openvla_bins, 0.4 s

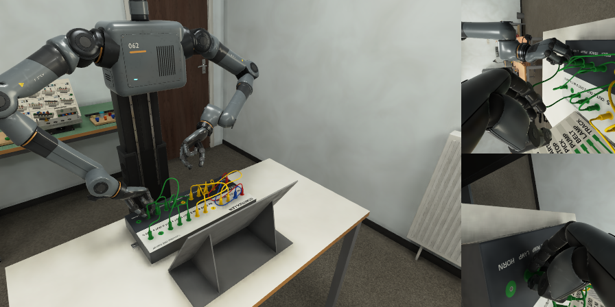R -317 225 1041, 46 86 22, 35 -40 84, 3, tips 16 37 123, 24 55 124, 6 56 125, -14 43 56. L -133 41 1036, 23 92 -31, 95 -13 30, 23, tips 16 -27 124, 25 -66 125, 6 -66 125, -13 -40 67. Base. Camera 763, 2 -89 -46

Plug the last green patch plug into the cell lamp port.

128 125 126 128 128 128 0 128 125 130 128 130 129 128 130 129 128 128 129 128 128 128 128 128 128 60 128 128 128 128 128 128 128 128 128 128 128 128 128 128 128
